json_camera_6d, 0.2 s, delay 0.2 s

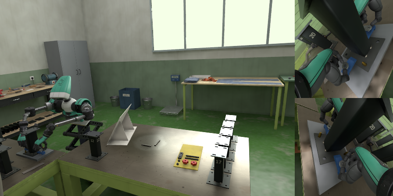R -1065 441 1737, 7 97 22, 32 18 -93, 12, tips 17 27 107, 18 64 109, 6 44 68, -10 41 61, -22 40 54. L -899 448 1657, 3 97 23, 83 -15 54, 12, tips 17 -28 107, 17 -65 109, 6 -45 64, -10 -42 58, -22 -41 52. Base. Camera 836, -6 -97 -25
{"right": {"position": [-1.065, 0.441, 1.737], "rotation": [0.943, -0.139, 0.302, 0.324, 0.184, -0.928], "gripper": 0.012, "thumb": [0.017, 0.027, 0.107], "index": [0.018, 0.064, 0.109], "middle": [0.006, 0.044, 0.068], "ring": [-0.010, 0.041, 0.061], "little": [-0.022, 0.040, 0.054]}, "left": {"position": [-0.899, 0.448, 1.657], "rotation": [-0.563, -0.169, 0.809, 0.826, -0.154, 0.542], "gripper": 0.012, "thumb": [0.017, -0.028, 0.107], "index": [0.017, -0.065, 0.109], "middle": [0.006, -0.045, 0.064], "ring": [-0.010, -0.042, 0.058], "little": [-0.022, -0.041, 0.052]}, "base": [0.000, 0.000, 0.000]}

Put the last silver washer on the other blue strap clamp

{"right": {"position": [-1.064, 0.447, 1.738], "rotation": [0.943, -0.138, 0.302, 0.324, 0.183, -0.928], "gripper": 0.008, "thumb": [0.017, 0.029, 0.106], "index": [0.018, 0.060, 0.107], "middle": [0.006, 0.044, 0.068], "ring": [-0.010, 0.041, 0.061], "little": [-0.021, 0.040, 0.054]}, "left": {"position": [-0.899, 0.448, 1.658], "rotation": [-0.563, -0.169, 0.809, 0.826, -0.154, 0.542], "gripper": 0.000, "thumb": [0.017, -0.031, 0.105], "index": [0.018, -0.059, 0.106], "middle": [0.006, -0.045, 0.065], "ring": [-0.010, -0.042, 0.058], "little": [-0.022, -0.041, 0.052]}, "base": [0.000, 0.000, 0.000]}
